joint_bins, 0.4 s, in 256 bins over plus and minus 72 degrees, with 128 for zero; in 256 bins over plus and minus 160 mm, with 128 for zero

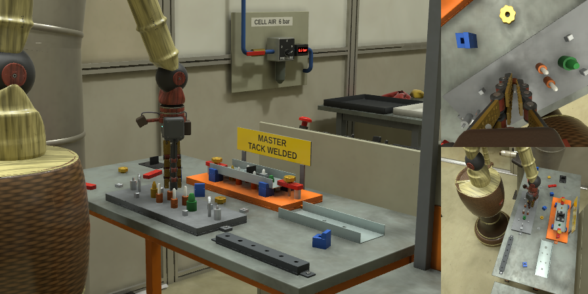R joints -7 7 43 107 2 22 22, 456 54 63, 0 1 -100, -29 -96 -1, 7. Torso joints 288. Base. Camera -264 -1592 530, 45 87 -20, 89 -46 0

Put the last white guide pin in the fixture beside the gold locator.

128 128 128 128 128 128 128 82 128 128 128 128
